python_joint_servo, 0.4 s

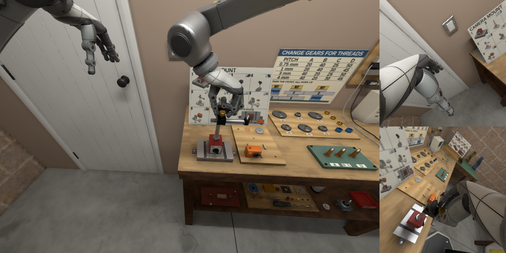R joints 131 36 -115 89 -61 101 -30, 527 -78 228, -1 0 -100, -1 -100 0, 19, tips 16 34 134, 26 68 135, 7 71 135, -11 43 69. L joints 75 68 -24 119 80 -110 58, 586 293 353, 0 0 -100, -100 0 0, 104, tips 9 10 133, 25 -112 135, 7 -113 135, -11 -113 131. Torso joints 646. Base. Camera 141 7 484, 77 4 -64, 5 -100 0
right.servo_j([2.288, 0.635, -1.998, 1.561, -1.063, 1.759, -0.530])
right.gripper.move(0.019)
right.move_thumb(0.016, 0.034, 0.134)
right.move_index(0.026, 0.068, 0.135)
right.move_middle(0.007, 0.071, 0.135)
right.move_ring(-0.011, 0.043, 0.069)
left.servo_j([1.302, 1.194, -0.421, 2.074, 1.393, -1.913, 1.020])
left.gripper.move(0.104)
left.move_thumb(0.009, 0.010, 0.133)
left.move_index(0.025, -0.112, 0.135)
left.move_middle(0.007, -0.113, 0.135)
left.move_ring(-0.011, -0.113, 0.131)
torso.move(0.646)
base.move(0.000, 0.000, 0.000)

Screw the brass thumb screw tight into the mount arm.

right.servo_j([2.291, 0.648, -1.971, 1.594, -1.117, 1.741, -0.589])
right.gripper.move(0.012)
right.move_thumb(0.016, 0.041, 0.132)
right.move_index(0.025, 0.064, 0.134)
right.move_middle(0.007, 0.065, 0.134)
right.move_ring(-0.011, 0.043, 0.071)
left.servo_j([1.301, 1.194, -0.422, 2.071, 1.391, -1.911, 1.017])
